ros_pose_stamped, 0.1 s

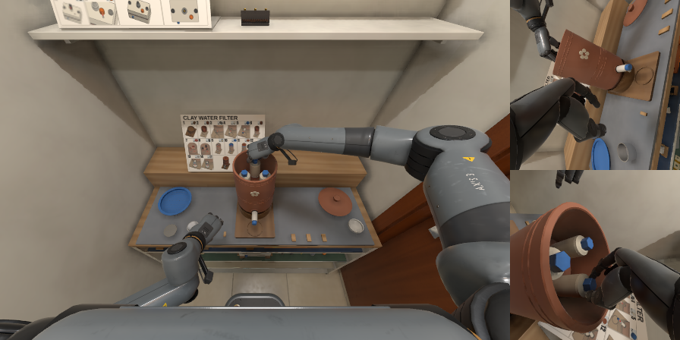R 642 0 336, 48 14 -87, -23 97 3, 10, tips 16 28 123, 25 64 125, 6 45 64, -14 42 57. L 365 165 253, 34 30 -89, -81 58 -12, 20, tips 17 -21 124, 26 -72 125, 6 -44 74, -13 -40 66. Base. Head 0 50. Camera 127 0 873, 64 0 -77, 0 -100 0
right_pose: {position: {x: 0.6416, y: 0.0003, z: 0.3364}, orientation: {x: -0.108, y: 0.960, z: 0.045, w: 0.254}}
right_gripper: {position: 0.0097}
right_thumb: {thumb_x: 0.0160, thumb_y: 0.0284, thumb_z: 0.1232}
right_index: {index_x: 0.0251, index_y: 0.0642, index_z: 0.1248}
right_middle: {middle_x: 0.0056, middle_y: 0.0451, middle_z: 0.0641}
right_ring: {ring_x: -0.0135, ring_y: 0.0425, ring_z: 0.0570}
left_pose: {position: {x: 0.3648, y: 0.1648, z: 0.2528}, orientation: {x: -0.458, y: 0.857, z: 0.055, w: 0.229}}
left_gripper: {position: 0.0201}
left_thumb: {thumb_x: 0.0169, thumb_y: -0.0211, thumb_z: 0.1237}
left_index: {index_x: 0.0258, index_y: -0.0717, index_z: 0.1255}
left_middle: {middle_x: 0.0056, middle_y: -0.0438, middle_z: 0.0744}
left_ring: {ring_x: -0.0131, ring_y: -0.0403, ring_z: 0.0663}
base: {forward: 0.0000, left: 0.0000, turn_left: 0.000}
head: {pan: 0.000, tilt: 0.873}

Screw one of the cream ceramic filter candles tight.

right_pose: {position: {x: 0.6430, y: -0.0010, z: 0.3364}, orientation: {x: -0.044, y: 0.965, z: 0.028, w: 0.258}}
right_gripper: {position: 0.0000}
right_thumb: {thumb_x: 0.0190, thumb_y: 0.0413, thumb_z: 0.1198}
right_index: {index_x: 0.0241, index_y: 0.0511, index_z: 0.1202}
right_middle: {middle_x: 0.0056, middle_y: 0.0450, middle_z: 0.0631}
right_ring: {ring_x: -0.0133, ring_y: 0.0419, ring_z: 0.0575}
left_pose: {position: {x: 0.3651, y: 0.1646, z: 0.2526}, orientation: {x: -0.457, y: 0.857, z: 0.055, w: 0.229}}
left_gripper: {position: 0.0203}
left_thumb: {thumb_x: 0.0167, thumb_y: -0.0205, thumb_z: 0.1237}
left_index: {index_x: 0.0262, index_y: -0.0724, index_z: 0.1255}
left_middle: {middle_x: 0.0056, middle_y: -0.0439, middle_z: 0.0744}
left_ring: {ring_x: -0.0134, ring_y: -0.0410, ring_z: 0.0656}
head: {pan: 0.003, tilt: 0.872}
